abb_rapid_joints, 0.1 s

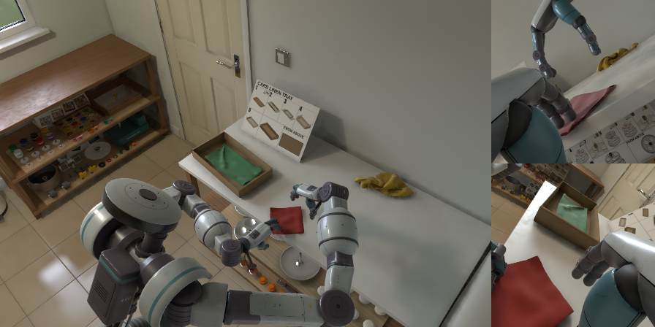R joints 108 49 -68 93 109 -65 -43, 778 -142 897, 2 14 -99, 17 98 14, 100, tips 21 -2 153, 30 118 154, 6 118 154. L joints 90 21 -90 127 -19 -108 86, 621 -98 791, 59 2 -80, -80 -3 -60, 77, tips 21 -9 153, 30 -106 154, 6 -106 155. Torso joints 308. Base. Camera -128 -816 2293, 47 53 -71, 71 -70 -6
T_ROB_R: MoveAbsJ [108.5,48.9,-68.1,93.2,108.7,-65.0,-42.6], vmax, fine, tool0;
T_ROB_R: g_MoveTo 99.7;
T_ROB_R: Set_thumb [20.9,-1.9,153.2];
T_ROB_R: Set_index [30.1,118.1,154.3];
T_ROB_R: Set_middle [6.2,118.3,154.3];
T_ROB_L: MoveAbsJ [90.0,20.9,-90.4,127.3,-19.4,-107.6,85.7], vmax, fine, tool0;
T_ROB_L: g_MoveTo 76.6;
T_ROB_L: Set_thumb [21.0,-9.3,152.9];
T_ROB_L: Set_index [29.6,-106.3,154.4];
T_ROB_L: Set_middle [5.8,-106.5,154.6];
Set_torso [308.0];
Set_base [0.0,0.0,0.0];

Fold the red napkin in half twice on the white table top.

T_ROB_R: MoveAbsJ [108.5,48.9,-68.1,93.2,108.7,-65.0,-42.7], vmax, fine, tool0;
T_ROB_R: g_MoveTo 99.5;
T_ROB_R: Set_thumb [21.2,-1.6,153.1];
T_ROB_R: Set_index [30.1,118.2,154.2];
T_ROB_R: Set_middle [6.2,117.8,154.3];
T_ROB_L: MoveAbsJ [89.6,20.6,-90.6,127.6,-19.7,-108.3,85.5], vmax, fine, tool0;
T_ROB_L: g_MoveTo 74.9;
T_ROB_L: Set_thumb [21.1,-9.1,153.0];
T_ROB_L: Set_index [29.5,-105.0,154.5];
T_ROB_L: Set_middle [6.3,-104.6,154.5];
Set_base [-0.1,0.0,0.0];
